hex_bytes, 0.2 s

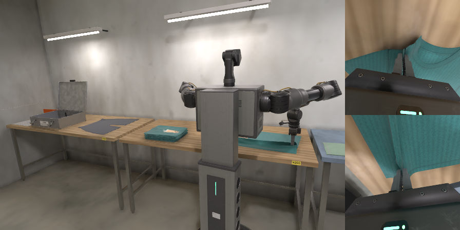R 819 593 1471, 0 100 -1, 56 1 83, 4. L 313 593 1810, 0 100 0, 55 0 83, 4. Base. Camera 646, -1 23 97, 100 6 0

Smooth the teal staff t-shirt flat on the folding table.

7FD8737187E58057FFFFF80586A72580281A7FEFBA800800800
